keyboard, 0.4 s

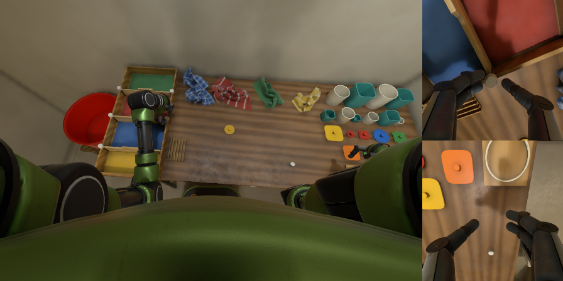R 609 710 171, 0 100 0, 2 0 -100, 45, tips 0 -32 146, 12 30 147, -12 30 147. L -225 757 420, -4 100 0, 56 2 83, 29, tips 0 23 145, 12 -22 147, -12 -23 146. Base. Head 0 69. Camera 836, 0 93 36, 100 0 0

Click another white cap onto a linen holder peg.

L> a1 r5 l1 middle 0 2 0
